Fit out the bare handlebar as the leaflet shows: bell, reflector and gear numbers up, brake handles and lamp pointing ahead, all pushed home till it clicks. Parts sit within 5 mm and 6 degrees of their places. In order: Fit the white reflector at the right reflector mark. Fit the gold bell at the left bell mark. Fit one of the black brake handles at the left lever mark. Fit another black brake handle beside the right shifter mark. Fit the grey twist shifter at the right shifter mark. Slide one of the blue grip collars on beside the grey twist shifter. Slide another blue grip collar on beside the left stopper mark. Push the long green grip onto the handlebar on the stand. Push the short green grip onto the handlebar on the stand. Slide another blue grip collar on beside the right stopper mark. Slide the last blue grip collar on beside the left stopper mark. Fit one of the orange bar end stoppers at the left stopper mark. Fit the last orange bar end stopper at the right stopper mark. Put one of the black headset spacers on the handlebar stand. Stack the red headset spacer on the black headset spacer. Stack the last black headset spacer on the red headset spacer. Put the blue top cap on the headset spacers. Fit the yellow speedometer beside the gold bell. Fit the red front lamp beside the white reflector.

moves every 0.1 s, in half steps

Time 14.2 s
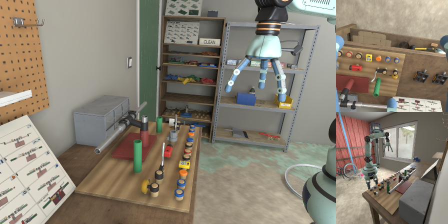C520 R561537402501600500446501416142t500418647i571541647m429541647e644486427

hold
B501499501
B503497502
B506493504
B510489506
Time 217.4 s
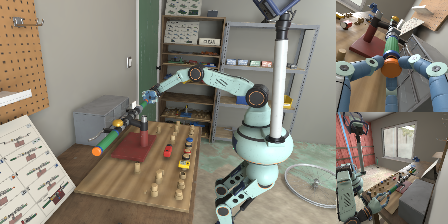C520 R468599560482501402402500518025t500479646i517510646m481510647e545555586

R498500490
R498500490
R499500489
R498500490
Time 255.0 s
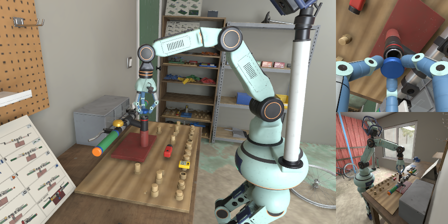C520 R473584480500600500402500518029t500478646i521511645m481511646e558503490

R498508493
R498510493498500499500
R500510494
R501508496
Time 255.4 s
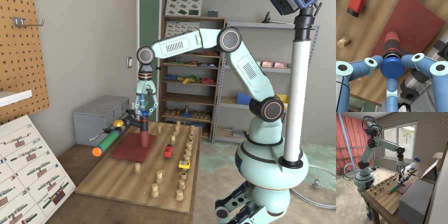C520 R473586479500600499402501518029t500478646i521511645m481511646e557504489

R500508497
R498510499
R500510500
R500508500
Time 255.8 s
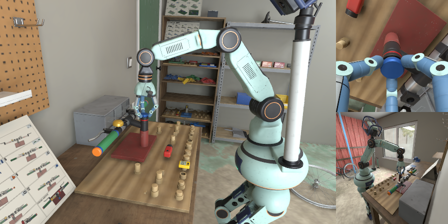C520 R473588479500600499402501518029t500477646i521511645m481511646e557504489

R500506500
R500506500
hold
hold
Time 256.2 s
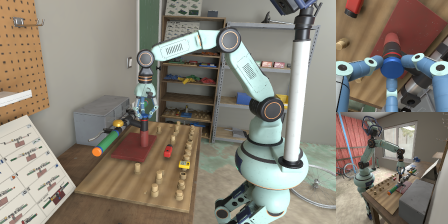C520 R473589479500600499402501518029t500477646i521511645m481511646e557504489

hold
hold
hold
R500504500t500517492i481487489m520487489
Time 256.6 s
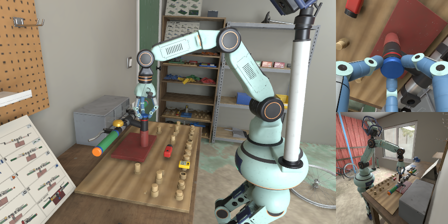C520 R473589479500600499402500518029t500477646i521511645m481511646e557504489

R500508500t500518491i480486488m521487488
R500512500
R500518500t500521490i477485486m524485486
R500520500t500523488i474483483m526484483
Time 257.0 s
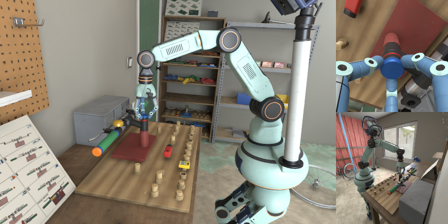C520 R473590479500600499402500518028t500478645i520511645m481510645e556504489

R500522500t500525487i471482481m529482481
Ri470484481m530483479
Rm530483480
hold
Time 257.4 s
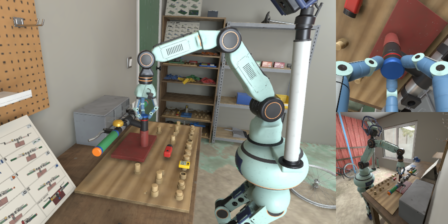C520 R473590479499600499402500518028t500478645i520511645m481511645e556504489

hold
R498518499t500513495i484491493m516491492
R498516499t500499500i499500500m501500500
R498510499t500498500i502501500m498501500
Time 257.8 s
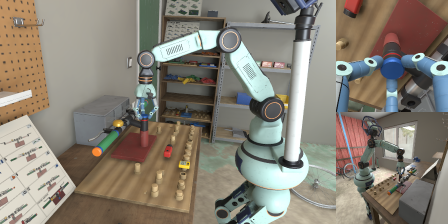C520 R473590479500600499402500518031t500477646i521512645m480511645e556504489

R500504500500500500500t500496500i503502500m497502500
R500494500t500493500i506503500m494504500
R502484501t500492501i507504501m492504501
R507470495t500494501i504503501m494503501
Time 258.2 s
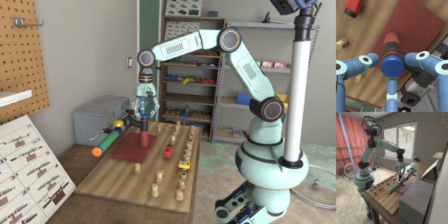C520 R473588479500600499402500518046t500469646i527515646m474515646e557504489

R516462487t500493501i505504501m493504501
R542468470
R566484451
R581510435i502501500
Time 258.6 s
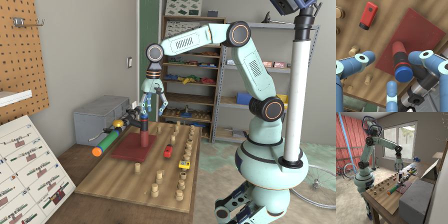C520 R484583470499600499402499518056t500464647i531518646m469518647e565498488

R586536427
R584558427
R580570429
R576578433
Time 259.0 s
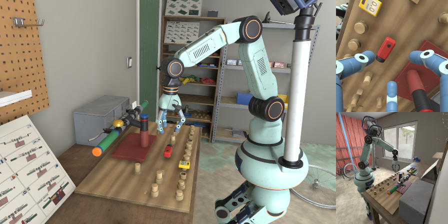C520 R502596454499600500402499518057t500463647i532518646m468518647e574493484

R573580436
R572580438500500497500
R567572444
R549554458
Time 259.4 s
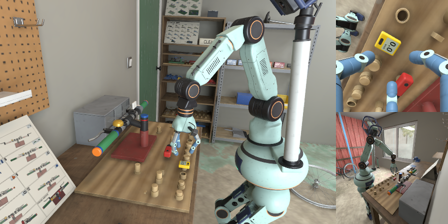C520 R517613442500600501402500518057t500463647i532518646m468518647e574494479

R533536473
R515516489
R505504497
hold
hold
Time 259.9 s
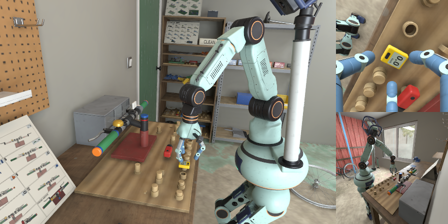C520 R520616439500600500402500518057t500463647i532518646m468518647e573495477

R497514500
R496530502
R496542502
R496542502t500505500i496498500m504498500
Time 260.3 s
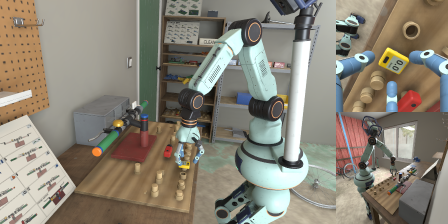C520 R519621439500600500402500518057t500463647i532518646m468518647e570497475

R499530502
R500514500t500505500i496498500m504498500
Rt500505500i496498500m504497500
Rt500505500i497498500m504497500
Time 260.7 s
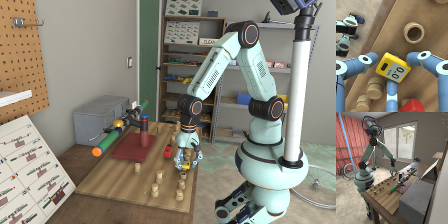C520 R519625439500600500402500518047t500469647i528516646m472516647e568499474

R500500500t500505500i497498500m504497500
Rt500505500i497498500m505498500
Rt500505500i497498500m505498500
Rt500501500i496498500m505498500
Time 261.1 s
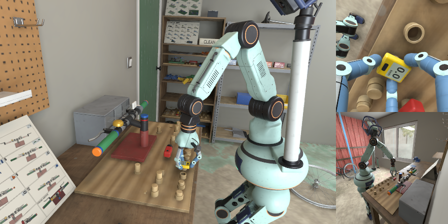C520 R519625440500600500402500518038t500474647i525514646m476513647e568499474

Rt500503499i498499500m503498499
Rt500507497i493496497m508496496
Rt500511496i489493495m512493494
Rt500511496i488493495m513493494
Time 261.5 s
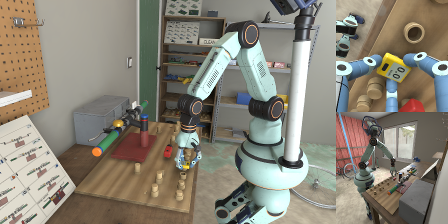C520 R519625440500600500402500518035t500476647i524513646m478512646e568499474

Rm512493495
hold
R500494500t500508497i490495496m510495496
R497484500t500507497i492497497m508496497
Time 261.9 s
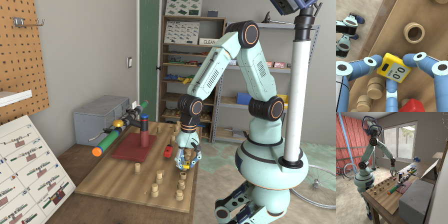C520 R519625439500600500402500518035t500476647i523513646m478512646e568499474

R488466505
R474448512i492496497
R452430519t500506498m508495497
R434422528
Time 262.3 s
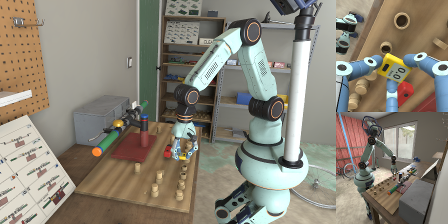C520 R515616441500600500402500518035t500476646i523514646m478513646e571496477

R423420534m509494497
R417422539t500508497i490494496m510494496
R414426542t500509497i489494496m512494495
R411432542i488493495
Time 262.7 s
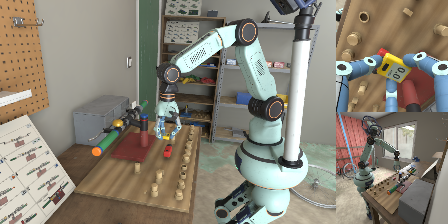C520 R498599449501600499402501518035t500476646i523514646m478512646e568497481

R406438546
R404448547
R402458547
R397466549502500501500
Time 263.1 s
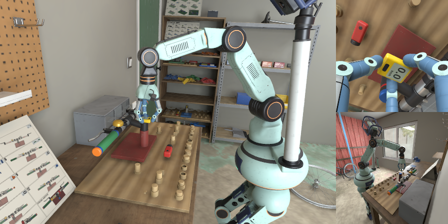C520 R477586459501600499402501518034t500477646i523514646m478513646e557505482

R396480548
R401492545
R425502533
R451504521
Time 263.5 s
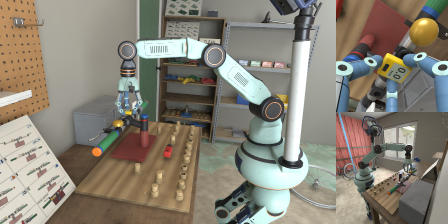C520 R455582470501600499402501518034t500477646i523513646m478513646e540522483

R477504509
Rt500507497i490495496m510494496
R498500499t500506498i491496497m509495497
Ri492496497m508495497
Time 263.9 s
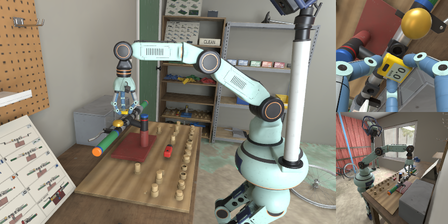C520 R452582471500600500402500518034t500477646i523514646m478513646e537526483

hold
hold
R500502500
R500504497
R500506494
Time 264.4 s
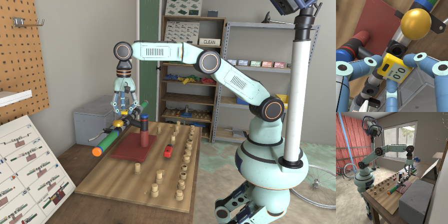C520 R452582471500600500402500518035t500476647i523514646m478512647e537526483

R500508494
R500508494
R500510494
R500510494
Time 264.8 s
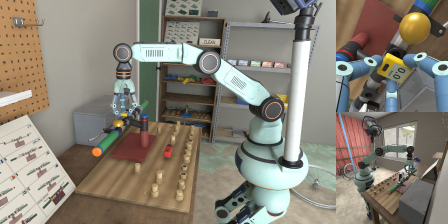C520 R451584469500600500402500518035t500476647i523514646m478512647e537527483

R501508493499500502500
R501508493m509496496
R500508494
R498510496
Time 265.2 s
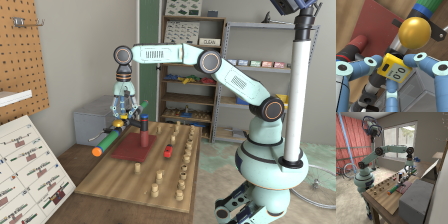C520 R451586468500600499402500518035t500476647i523514646m478513646e538526482

R498510496
R500510497
R501510498
R500508500
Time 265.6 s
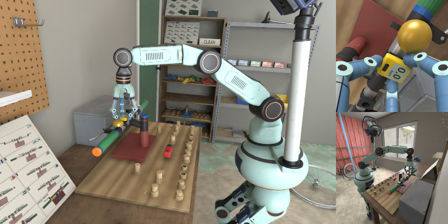C520 R451589467500600499402500518035t500476647i523514646m478513646e538526482

hold
hold
R500502500
hold
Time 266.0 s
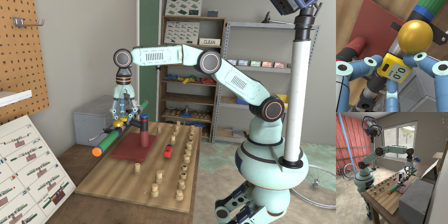C520 R451589467500600499402500518035t500476647i524514646m478513646e538526482

hold
Rt500507497i490496496m510495496
Rt500508497i489495496m511495496
Rt500509496i487494495m512494495
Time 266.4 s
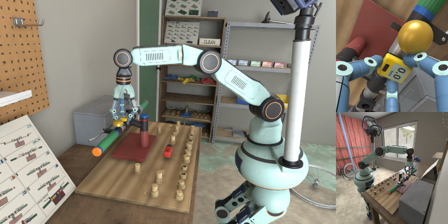C520 R451589467500600499402500518034t500477646i523514646m478513646e538526482

R500504500t500514494i481490491m519490491
R500508500t500522489i471484483m529484483
R497512500t500524487i469483480m531482480
R497520500i469483481m531483480
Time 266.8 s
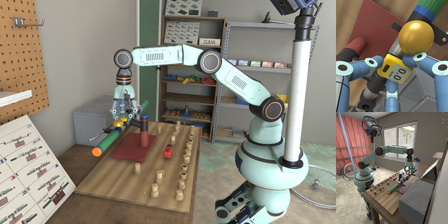C520 R452589467499600499402500518032t500478645i522513645m479512645e538526482

R497524500
R497526500i471483483m531483481
R497528500i471483482
hold
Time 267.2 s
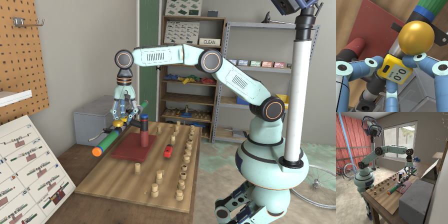C520 R452590467498600498402499518031t500478645i522513645m479512645e538525482

hold
hold
hold
hold
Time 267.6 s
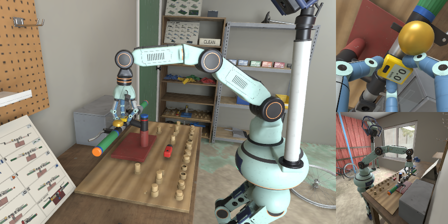C520 R452590467498600498402498518031t500478645i522513645m479511645e538525482

R497524500t500512495i484491493m517491492
R497522500t500499500i499500500m501500500
R497516500501500498500t500498500i502501500m498501500
R497508500t500496500i503502500m497502500
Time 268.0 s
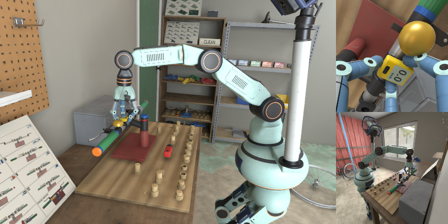C520 R452591467499600498402499518033t500477645i523513645m478511645e538525483

R500496500t500490500i508506501m493506500
R500490500t500488501i510507502m492507501
R501478498500500500500t500491501i511508502m494505501
R508468497500504500500t500493501i513508502m494504501
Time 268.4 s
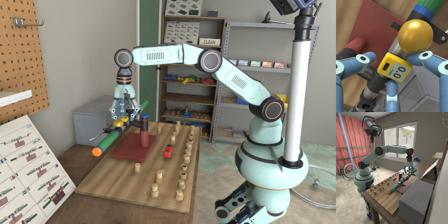C520 R451588468499600498402499519054t500465646i530519646m470517646e538525483

R523458491500516500500t500484501i524513500m486508501
R541456485500530500500t500483500i514507500m485508500
R561466481500544500500i506503500m488507500
R576484478500554497500i498499500
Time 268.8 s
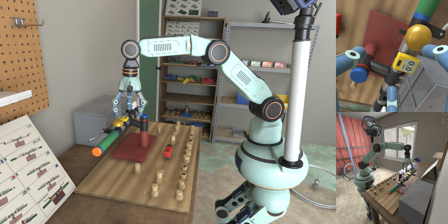C520 R460580464498600499408499539089t500448647i548528647m456525647e547514482

R581504479500558497500i498498500
R581522485498560499500
R577538490498560499500
R572548496500560497500
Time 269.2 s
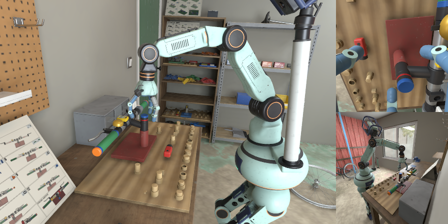C520 R476583461498600499430499571090t500447646i546527647m454526647e561501483

R565558501500560497500
R560564504498560499500
R557570507498560499500
R553570509498558499500
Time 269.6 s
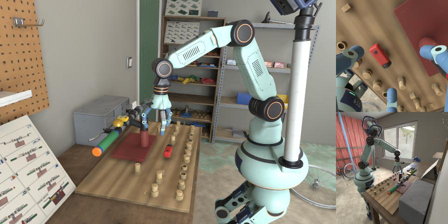C520 R492598462499600500475500597090t500447646i546526647m454527647e567497485

R546570511500556497500
R541566511500552497500
R529550509500540500500
R519532506500526500500
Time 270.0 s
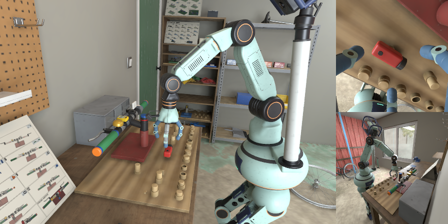C520 R500612464500600500513500599090t500447646i546526647m454527647e567497485

R510514503500512500500
hold
R500500500
hold
R498504499
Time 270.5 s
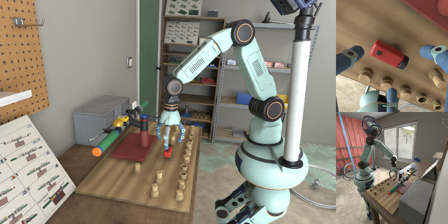C520 R502613464500600500518500598090t500447646i546526647m454527647e567497485

R500516500
R501530498500502500500
R501540498
R501542498500502500500t500505500i495498500m504498500
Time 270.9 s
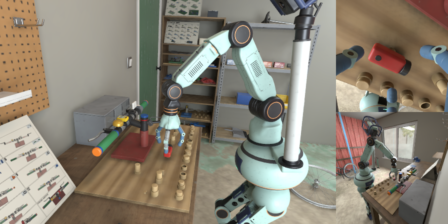C520 R502618464500600500519500598090t500447646i546526647m454527647e564499484

R500530500
R500516500t500505500m504498500
R500506500t500505500i496497500m504497500
Rt500505500i496497500m504497500
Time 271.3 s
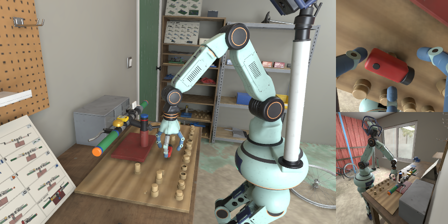C520 R502624464500600500520500598080t500453646i542524647m458524647e562501483

Rt500505500i496497500m504497500
Rt500505500i496498500m504498500
Rt500499500i496498500m505498500
Rt500499500i496498500m505498500
